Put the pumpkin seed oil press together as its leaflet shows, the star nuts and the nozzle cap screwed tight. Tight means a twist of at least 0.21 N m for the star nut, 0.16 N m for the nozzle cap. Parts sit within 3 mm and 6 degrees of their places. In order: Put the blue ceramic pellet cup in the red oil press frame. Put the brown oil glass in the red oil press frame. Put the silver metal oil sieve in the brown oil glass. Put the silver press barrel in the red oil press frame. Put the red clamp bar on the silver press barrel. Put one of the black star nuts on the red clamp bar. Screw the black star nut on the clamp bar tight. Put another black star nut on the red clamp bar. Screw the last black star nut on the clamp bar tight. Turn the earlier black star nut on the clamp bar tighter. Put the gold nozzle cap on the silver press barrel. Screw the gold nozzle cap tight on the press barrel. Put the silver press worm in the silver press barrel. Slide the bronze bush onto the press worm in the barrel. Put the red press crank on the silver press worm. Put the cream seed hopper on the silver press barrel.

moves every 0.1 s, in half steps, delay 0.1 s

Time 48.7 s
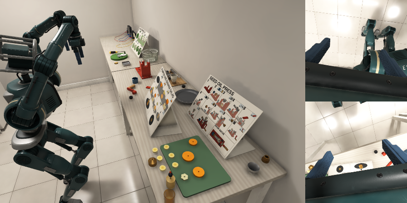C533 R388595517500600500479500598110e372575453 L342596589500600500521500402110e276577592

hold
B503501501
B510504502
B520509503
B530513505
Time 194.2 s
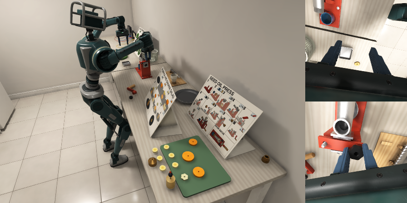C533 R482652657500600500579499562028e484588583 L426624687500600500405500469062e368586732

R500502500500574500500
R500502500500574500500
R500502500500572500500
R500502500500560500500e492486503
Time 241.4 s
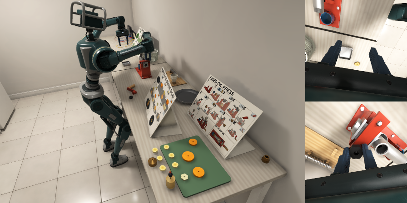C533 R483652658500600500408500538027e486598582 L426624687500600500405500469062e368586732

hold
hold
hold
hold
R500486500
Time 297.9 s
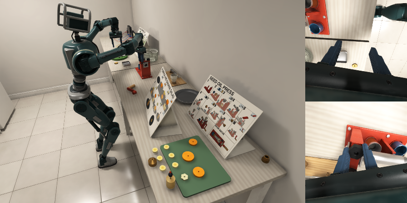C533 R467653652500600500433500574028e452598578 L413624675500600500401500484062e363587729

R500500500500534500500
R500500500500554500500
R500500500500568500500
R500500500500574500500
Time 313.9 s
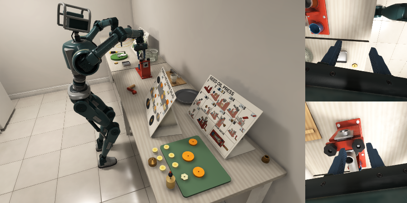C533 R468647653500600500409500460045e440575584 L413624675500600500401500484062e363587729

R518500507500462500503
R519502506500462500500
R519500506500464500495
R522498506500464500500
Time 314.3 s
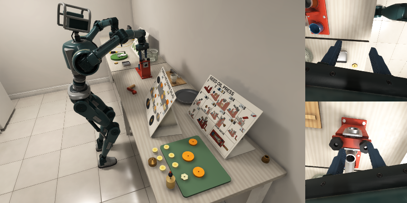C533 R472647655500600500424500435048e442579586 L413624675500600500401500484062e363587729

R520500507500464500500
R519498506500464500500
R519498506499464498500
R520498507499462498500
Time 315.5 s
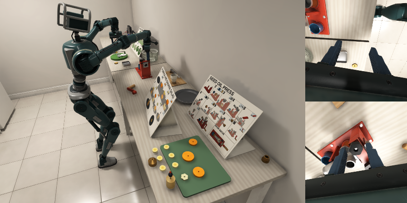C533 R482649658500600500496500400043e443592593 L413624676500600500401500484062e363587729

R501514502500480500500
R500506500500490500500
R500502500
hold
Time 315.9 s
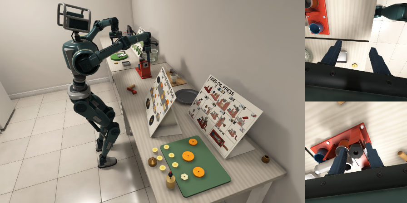C533 R482652658500600500512500401043e443593593 L413624676500600500401500484062e363587729

R500500500500500500500
R500500500500500500460
R500500500500500500460
R500500500500500500462
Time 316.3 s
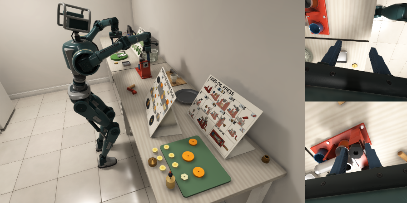C533 R482652658500600500512500401034e444593593 L413624676500600500401500484062e363587729

hold
hold
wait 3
R499500498500506500500
R499502498500514500500
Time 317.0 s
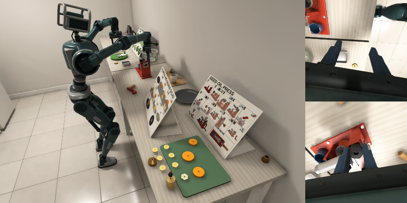C533 R482652658500600500512500401027e443593593 L413624676500600500401500484062e363587729

R500502500500522500500
R500502500500528500500
R500502500500532500500
R500502500500532500500
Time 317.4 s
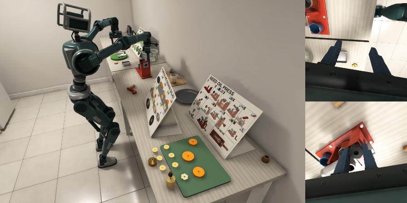C533 R482652658500600500498500400027e443593593 L413624675500600500401500484062e363587729

R500502500500532500500
R500502500500532500500
R500502500500532500500
R500502500500532500500e495492504
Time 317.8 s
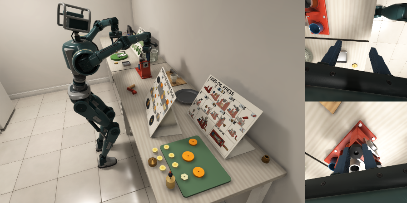C533 R482652658500600500472500404027e443593593 L413624675500600500401500484062e363587729

R500502500500532500500
R500502500500530500500
R500502500500524500500e502506499
R501504502500520500500
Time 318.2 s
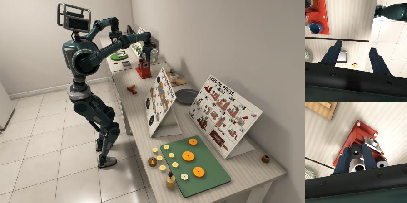C533 R482652658500600500452500412027e443592594 L413624676500600500401500484062e363587729

hold
hold
hold
R501502502500508500500
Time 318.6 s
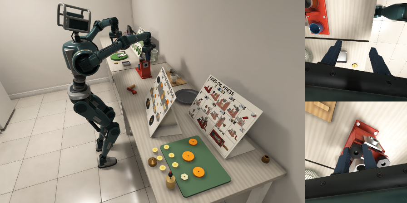C533 R482652658500600500446500416027e443593594 L413624675500600500401500484062e363587729

R501502502500514500500
R501502502500522500500
R501502502500528500500
R501502502500530500500
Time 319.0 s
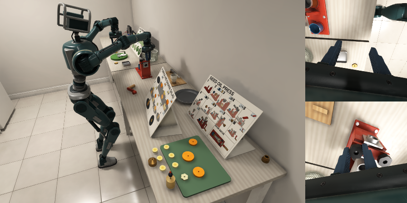C533 R482652658500600500437500423027e443592594 L413624675500600500401500484062e363587729

R501502502500530500500
R501502502500530500500
R500502503500528500500
R500502503500524500500
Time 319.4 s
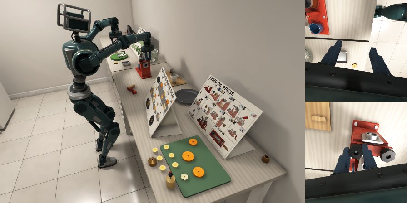C533 R482652658500600500422500438027e442592594 L413624675500600500401500484062e363587729

R500502503500518500500
R500502503500510500500
hold
hold
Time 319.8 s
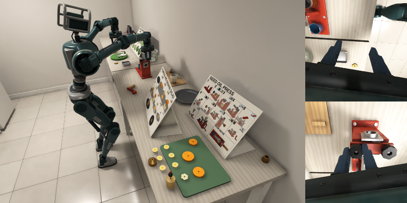C533 R482652658500600500416500446027e442592594 L413624675500600500401500484062e363587729

R500502503500508500500
R500502503500514500500
R500502503500522500500
R500502503500528500500
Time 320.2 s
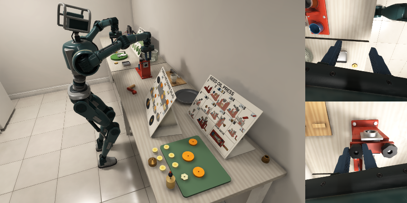C533 R483652658500600500413500450027e442592594 L413624675500600500401500484062e363587729

R500502503500530500500e505504496
R500502503500530500500
R500502503500530500500
R500504503500530500500
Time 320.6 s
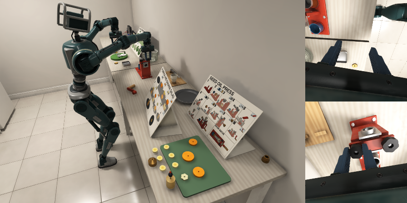C533 R483652658500600500404500471027e443592594 L413624675500600500401500484062e363586729

R501504502500524500500
R501504502500518500500
R501504502500512500500
hold
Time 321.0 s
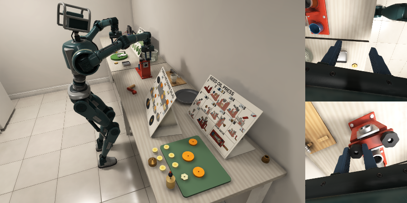C533 R483652658500600500401500486027e443592594 L412624675500600500401500484062e363586729

hold
R501504502500508500500
R501504502500516500500
R501504502500524500500
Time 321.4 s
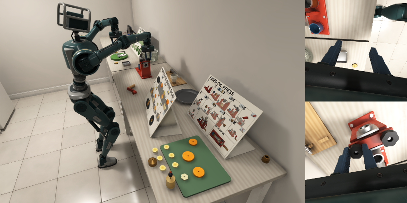C533 R483652658500600500401500490027e443592594 L413624675500600500401500484062e363586729

R501504502500530500500
R501504502500532500500
R501504502500532500500
R501504502500526500500
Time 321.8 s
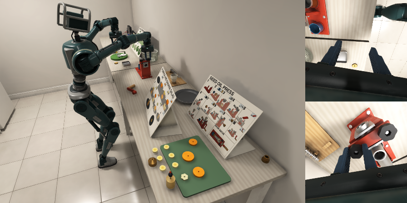C533 R483652658500600500401500510027e442592594 L413624675500600500401500484062e363586729

R501504502500520500500
hold
hold
R501504502500504500515
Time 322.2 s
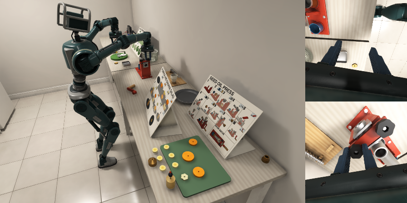C533 R483652658500600500402500521027e442592594 L413624675500600500401500484062e363586729

hold
hold
hold
hold
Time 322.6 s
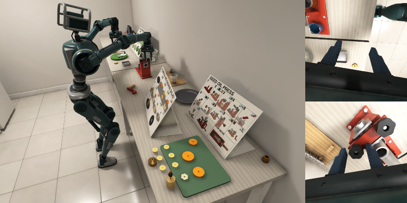C533 R483653658500600500402500522042e442592595 L413624676500600500401500484062e363586729

hold
R500486500
R500470500500498500500
R498460497500494500500
R498458494500486500503
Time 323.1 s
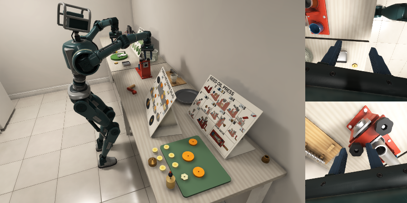C533 R483650658500600500402500522042e442591595 L413624675500600500401500484062e363586729

R498464491500478500500
R496474488500474500500
R493478488500472500500
R493480488500472500504
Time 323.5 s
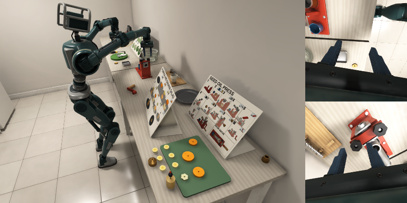C533 R482642656500600500400500507045e442586592 L413624676500600500401500484062e363586729

R494480489500472500500
R494482489500472500500
R496484491500476500500
R495488494500484500500
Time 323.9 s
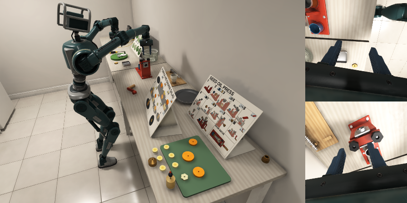C533 R481637654500600500401500485049e442583588 L413624676500600500401500484062e363586729

R498494497500492500500
hold
hold
R502496489499494498500
